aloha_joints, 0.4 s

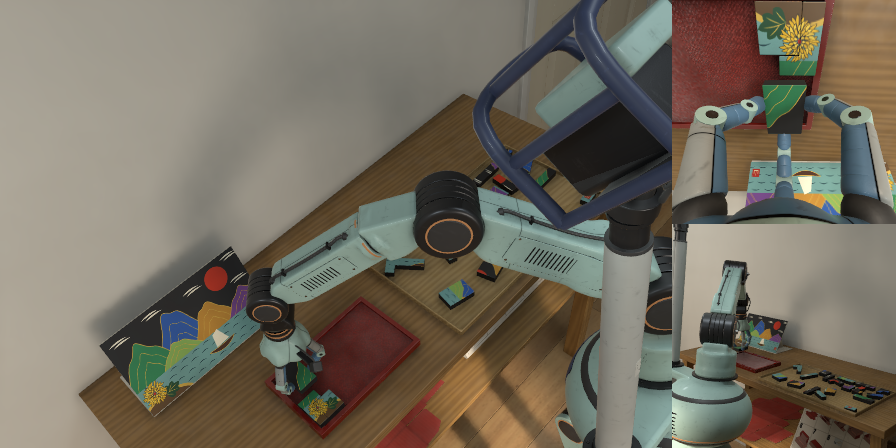R joints -43 51 68 -7 56 -14, 442 434 63, 0 -1 -100, 49 87 -1, 48, tips 0 -31 147, 29 16 146, -27 16 146. Torso joints 278. Base. Camera -226 748 1221, 56 -40 -73, -69 -71 -13
[-0.757, 0.887, 1.187, -0.118, 0.980, -0.236, 0.34, 0.000, -0.031, 0.147, 0.029, 0.016, 0.146, -0.027, 0.016, 0.146, 0.278, 0.000, 0.000, 0.000]

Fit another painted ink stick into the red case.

[-0.766, 0.924, 1.140, -0.113, 0.982, -0.231, 0.23, 0.000, -0.028, 0.145, 0.024, 0.013, 0.145, -0.024, 0.014, 0.145, 0.278, 0.000, 0.000, 0.000]
